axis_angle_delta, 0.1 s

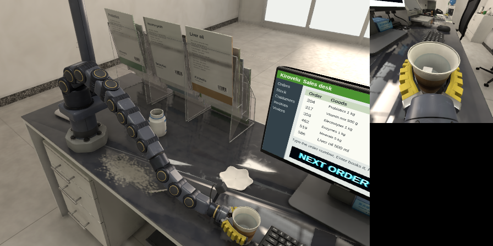R 741 27 49, 98 17 -10, 17 -99 0, 59. Camera 907 -433 707, -54 63 -56, 76 65 0

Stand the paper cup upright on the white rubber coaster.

position: 0.0 0.0 0.1; rotation: 0.26 -0.93 0.26 0.1; gripper: 4.9
